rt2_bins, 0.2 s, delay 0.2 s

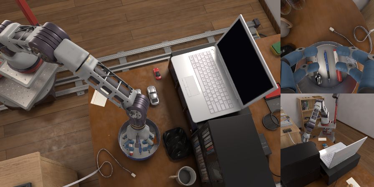R 1057 -140 141, 21 -39 -90, -89 -46 -1, 34, tips 18 -25 131, 18 25 130, -18 25 130, -18 -25 130. Base. Camera 1141 -291 1254, -16 32 -93, 88 47 0

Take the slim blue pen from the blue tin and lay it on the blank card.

0 125 105 128 128 128 121 185 128 128 128 128 128 128 128 128 128 128 128 128 128 128 133
